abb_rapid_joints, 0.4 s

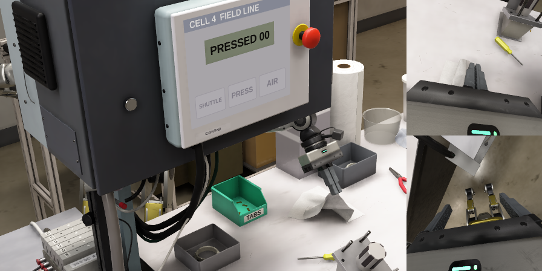R joints 117 13 -81 95 -62 102 -93, 341 11 216, 0 0 -100, 0 -100 0, 110. L joints 89 31 74 48 -59 -70 -35, 458 756 107, 41 43 -80, 70 -71 -1, 2. Torso joints 386. Camera 2001 717 1033, -88 -18 -44, -17 98 -6
T_ROB_R: MoveAbsJ [117.3,12.7,-80.8,94.9,-61.6,101.6,-92.6], vmax, fine, tool0;
T_ROB_R: g_MoveTo 110.0;
T_ROB_L: MoveAbsJ [89.2,31.5,74.3,47.7,-58.9,-70.4,-35.0], vmax, fine, tool0;
T_ROB_L: g_MoveTo 2.0;
Set_torso [386.1];

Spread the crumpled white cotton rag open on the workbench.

T_ROB_L: MoveAbsJ [87.3,30.9,76.1,43.0,-57.0,-72.0,-38.0], vmax, fine, tool0;
T_ROB_L: g_MoveTo 0.0;
